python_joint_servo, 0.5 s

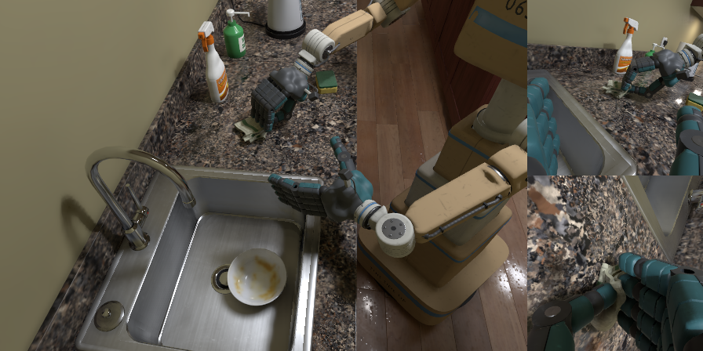R joints -8 38 106 -152 48 -161, 531 -450 922, 74 -4 -67, 66 -11 74, 0, tips 0 -11 176, 43 15 183, 14 15 183, -14 15 183, -43 15 183. L joints 48 -4 26 91 -74 -5, 594 -167 989, 0 -99 -11, -97 -2 23, 156, tips 0 97 180, 43 -93 183, 14 -93 183, -14 -93 183, -43 -93 183. Torso joints 636. Camera 974 258 1650, -32 -56 -77, -81 58 -8
right.servo_j([-0.139, 0.668, 1.852, -2.659, 0.833, -2.817])
right.gripper.move(0.000)
right.move_thumb(0.000, -0.011, 0.176)
right.move_index(0.043, 0.015, 0.183)
right.move_middle(0.014, 0.015, 0.183)
right.move_ring(-0.014, 0.015, 0.183)
right.move_little(-0.043, 0.015, 0.183)
left.servo_j([0.837, -0.074, 0.452, 1.595, -1.293, -0.090])
left.gripper.move(0.156)
left.move_thumb(0.000, 0.097, 0.180)
left.move_index(0.043, -0.093, 0.183)
left.move_middle(0.014, -0.093, 0.183)
left.move_ring(-0.014, -0.093, 0.183)
left.move_little(-0.043, -0.093, 0.183)
torso.move(0.636)

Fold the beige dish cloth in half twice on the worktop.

right.servo_j([-0.195, 0.670, 1.876, -2.666, 0.809, -2.812])
right.move_thumb(0.000, 0.001, 0.171)
right.move_index(0.043, 0.007, 0.180)
right.move_middle(0.014, 0.007, 0.180)
right.move_ring(-0.014, 0.007, 0.180)
right.move_little(-0.043, 0.008, 0.180)
left.servo_j([0.837, -0.074, 0.451, 1.596, -1.292, -0.091])
